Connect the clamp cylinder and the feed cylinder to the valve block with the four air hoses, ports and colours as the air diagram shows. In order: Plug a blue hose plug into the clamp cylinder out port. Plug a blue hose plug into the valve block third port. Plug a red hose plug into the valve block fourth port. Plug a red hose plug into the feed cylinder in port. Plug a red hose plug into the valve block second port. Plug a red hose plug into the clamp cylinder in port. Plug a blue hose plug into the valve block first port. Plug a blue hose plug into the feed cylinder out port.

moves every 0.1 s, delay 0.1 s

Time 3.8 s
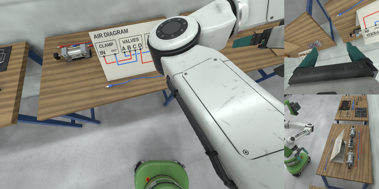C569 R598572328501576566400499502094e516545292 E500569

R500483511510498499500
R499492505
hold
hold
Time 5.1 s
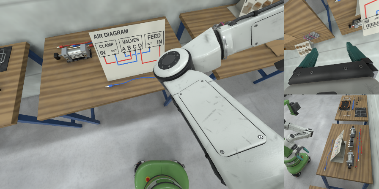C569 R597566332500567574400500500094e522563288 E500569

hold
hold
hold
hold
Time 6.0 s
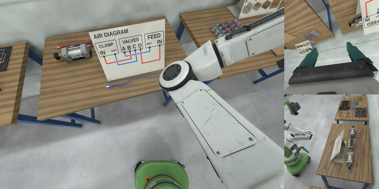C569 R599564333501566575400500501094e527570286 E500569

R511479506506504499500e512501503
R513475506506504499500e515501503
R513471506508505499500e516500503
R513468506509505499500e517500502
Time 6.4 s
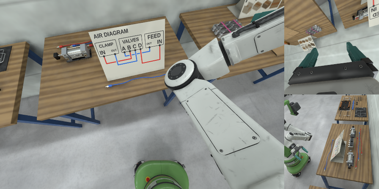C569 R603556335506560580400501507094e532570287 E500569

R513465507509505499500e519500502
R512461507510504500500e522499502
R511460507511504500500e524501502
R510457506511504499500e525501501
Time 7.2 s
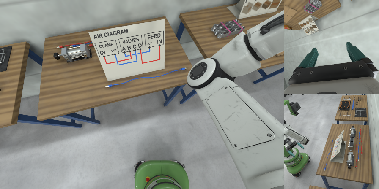C569 R612523341517535592402499519094e551570288 E500569

R493460506511499502500e531503495
R489464506510498502500e532503493
R484469507508496502500e533503490
R481475508506495503500e534503488
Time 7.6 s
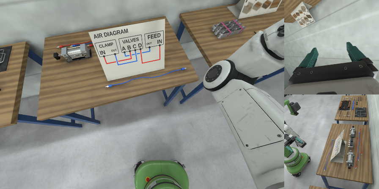C569 R609506343516522596402494518094e564570286 E500569

R478480508505494503500e535503487
R476485507503492500500e537503485
R474489506501490496500e539501483
R474492504500488492500e541498480
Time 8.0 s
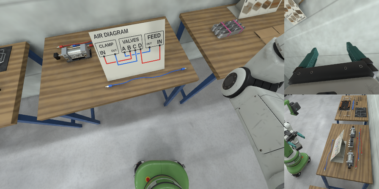C569 R600498347507516598401490509094e579571281 E500569

R475495500500487486500e542496478
R478497496500486479500e543494476
R480501493500484473500e544491474
R481505491499483469500e543488471
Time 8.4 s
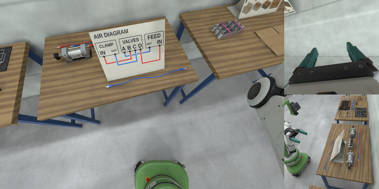C569 R590496347494517598401510492094e596570272 E500569

R483511488499483467500e542486468
R485517486498482468500e541485464
R488524485496482470500e539484462
R490528486495484474500e537481460
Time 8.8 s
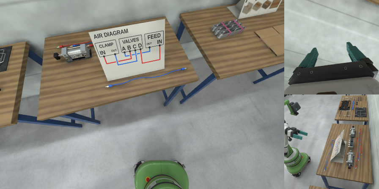C569 R582501343480526595419550469094e613564259 E500569

R493531488494489480500e536477458
R499529493494497490500e533471458
R504523500494505500500e529465462
R508517506495511507500e523463470
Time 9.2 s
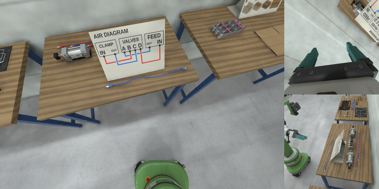C569 R580513339475540588441566454094e628555242 E500569

R509512509497514511500e517465477
R509509509499514512500e512468481
R508507507500513513500e509470484
R508507506501512513500e508472485
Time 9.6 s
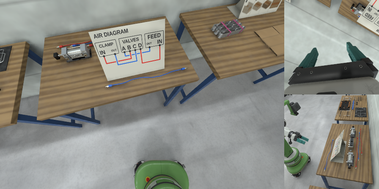C569 R583519342486541590425555463094e635541231 E500569

R508508505501511512500e506474486
R507508504501509512500e505474487
R507509502501508511500e504475487
R508512500500508511500e503478488
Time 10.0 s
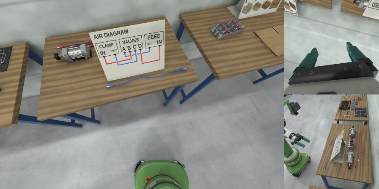C569 R586523344493538592412541477094e638529225 E500569

R508510499500507510500e502477488
R507514498500506510500e501480488
R508515498500506510500e501481488
R507512496499505509500e500479489
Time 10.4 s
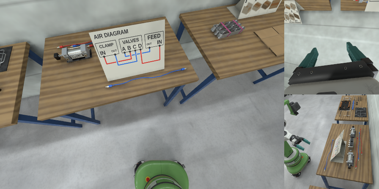C569 R590528344498538593404526487094e639520220 E500569

R508513495499504508500e500482489
R508514495499504508500e499484490
R507512494498504507500e499484491
R506512494498503506500e499486492
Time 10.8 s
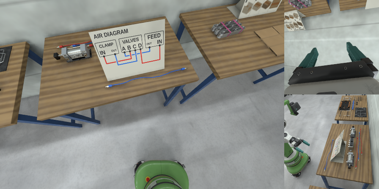C569 R593534343499538592401514493094e639513216 E500569

R506511494498502506500e499487493
R506511495498503505500e499489494
R505509495498503505500e498491495
R504508495499502504500e498492495
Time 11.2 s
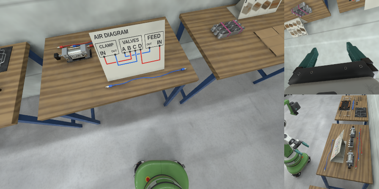C569 R596539340500541591400505498094e638508213 E500569

R504506496499501503500
R503505497499501502500e499495497
R502503498
hold
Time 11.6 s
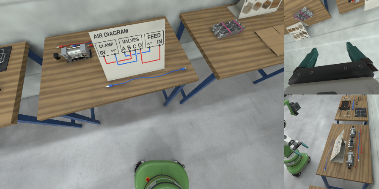C569 R597541339500542591400501500094e638505211 E500569

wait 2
R500500500
R501500501499501501500
R504500503499503501500
R507499505498505501500e501502507
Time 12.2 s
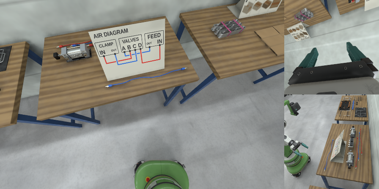C569 R598541339500543590400500501094e637504211 E500569

R509500507496507501500e501506510
R511502508495508502500e500507513
R511505507492510502500e500507516
R510507505489510502500e499507519
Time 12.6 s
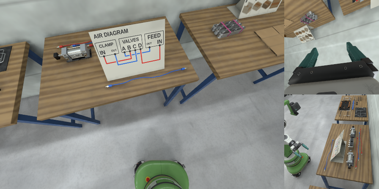C569 R601542341508547588400498510094e638506215 E500569

R507513502486510503500e499509520
R504516497484509503500e498510522
R498519492480507503500e497510523
R492522487477505503500e496510524
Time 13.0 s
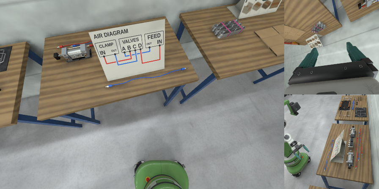C569 R605548342517563576403497524094e637511223 E500569

R485523481475502504500e495510525
R479520476474498504500e495509524
R476518472474495504500e494509523
R474515470475492504500e493509521
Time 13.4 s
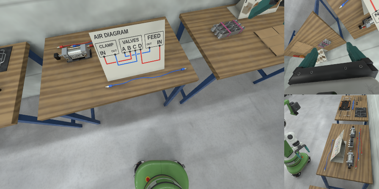C569 R599557335514586549404501527094e636516233 E500569

R474510470476490504500e493508520
R476506471478490504500e493507518
R479502473481490503500e494506516
R483500477485490503500
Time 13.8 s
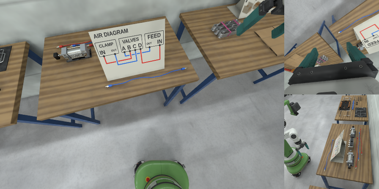C569 R588561323504598518401502513094e633518241 E500569

R488498483488492503500e496503509
R492500488492495502500
R496499494496497501500
hold
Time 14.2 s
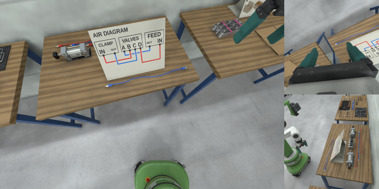C569 R583559315499600501400499501094e631518245 E500569

hold
hold
hold
B503501501
B507503502
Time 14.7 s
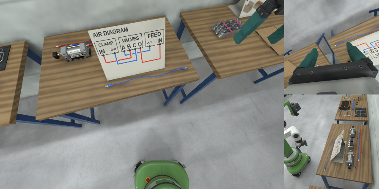C569 R582559314499600500400499500094e631518245 E500569

B510505504
R499500499 B513506505
B516507506
B520509507
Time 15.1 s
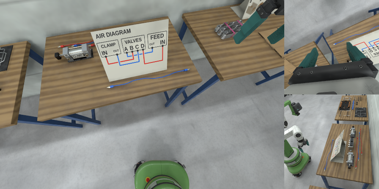C569 R582559314499600500400499500094e631518245 E500569

B523511508
B526512510
B528513511
B531514511
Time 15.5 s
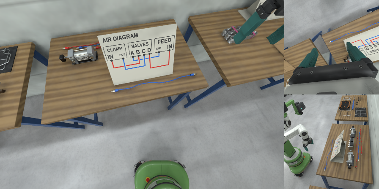C569 R582559314499600500400499500094e631518245 E500569

B533515512
R500500501 B535516513
B537517513
B538518513
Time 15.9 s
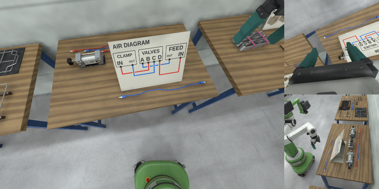C569 R582559314499600500400499500094e631518245 E500569

B538518514
B539518515
B540518515
B540518514
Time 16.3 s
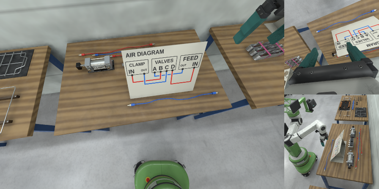C569 R582559314499600500400499500094e631518245 E500569

B539519514
B538518514
B538517514
B537517514
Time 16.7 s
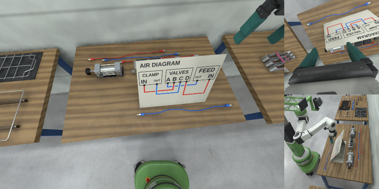C569 R582559314499600500400499500094e632518245 E500569

B535516513
B533515512
B531514511
B529514510
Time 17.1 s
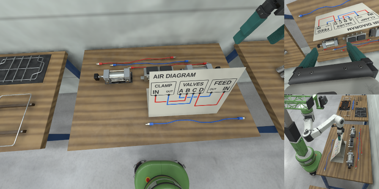C569 R582559314499600500400499500094e631518245 E500569

B526512509
B523510509
B520509508
B517508506
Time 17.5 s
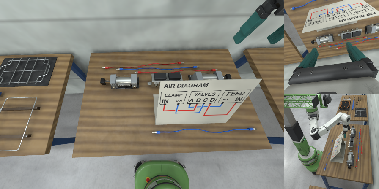C569 R582559314499600500400499500094e631518245 E500569

B513507505
B510505503
B507503502
hold
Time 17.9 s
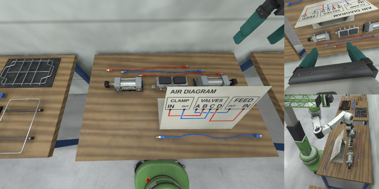C569 R582559314499600500400499500094e631518245 E500569

hold
hold
hold
hold
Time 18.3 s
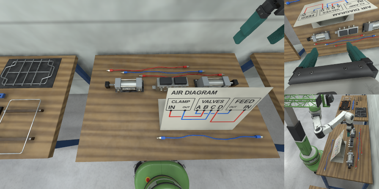C569 R582559314499600500400499500094e631518245 E500569

hold
B498501500
B492504500
B481508500
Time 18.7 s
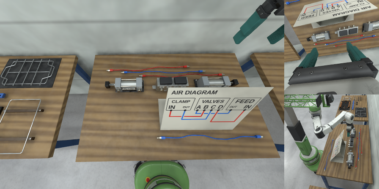C569 R582559314499600500400499500094e631518245 E500569

B470513500
B461518501
B454521501
B449522500
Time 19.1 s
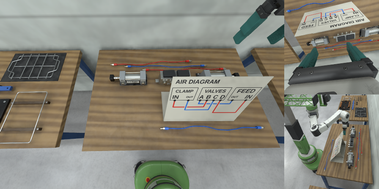C569 R582559314499600500400499500094e633518247 E500569

B447523500
B447524501
B449523501
B454521501
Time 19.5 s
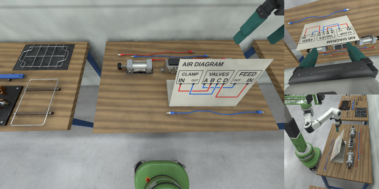C569 R582559314499600500400499500094e633518248 E500569

B462517500
B472512500
B483508500
hold
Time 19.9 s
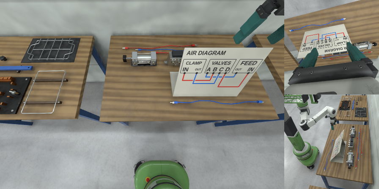C569 R582559314499600500400499500094e632518246 E500569

hold
hold
hold
hold
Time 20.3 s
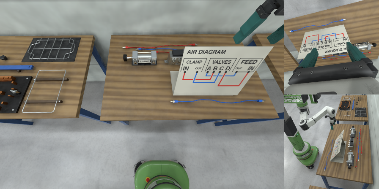C569 R582559314499600500400499500094e631518245 E500569

hold
hold
hold
R500503500e500503500
R500510500e500511500
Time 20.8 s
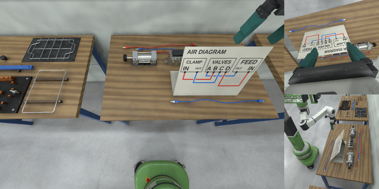C569 R582559314499600500400499500094e631518245 E500569

R500519500e500519500
R500524500e500524500
R500525500e500525500
R500524499e500524500
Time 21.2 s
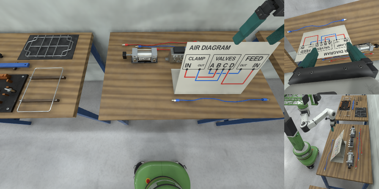C569 R582560314499600500400499500094e631517245 E500569

R500518499e500520500
R500509500e500511500
hold
hold
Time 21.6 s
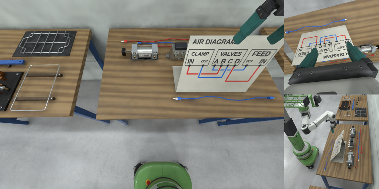C569 R582559314499600500400499500094e631518245 E500569

hold
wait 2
R499502499500499500500e500497499
R498504498500497500497e500494498
R496507497500494500500
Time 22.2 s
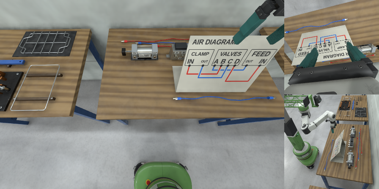C569 R582560314499600500400499500094e631518245 E500569

R494510496500491500493
R491514495500488500500
R489517494500486500492
R489519494500485500500
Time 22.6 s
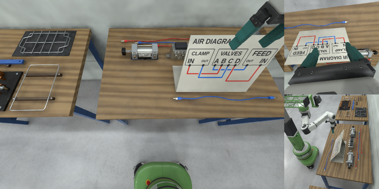C569 R580563313499600500401499488087e631519245 E500569

R490520493500484500496
R490519494500484500500
R489519493500485500496e500510501
R489519494500485500500
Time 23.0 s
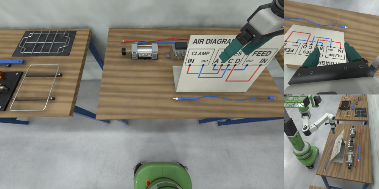C569 R575572310499600500406499465080e631525246 E500569

R489519494500484500497
R489519494500484500500
R489520492500484500496
R490519493500485500500
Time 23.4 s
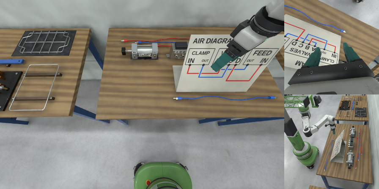C569 R571579307499600499417499445073e631529246 E500569

R490519494500485500497
R489519494500484500500
R489520493500484500496
R489520493500485500500e498509501
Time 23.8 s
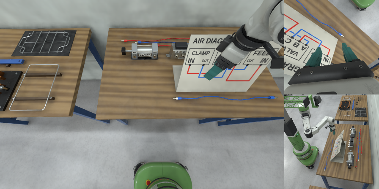C569 R566588305500600499431499427066e630535247 E500569

R490519493500485500496
R490519493501484500500
R489520493500484500496
R489519494500484500500
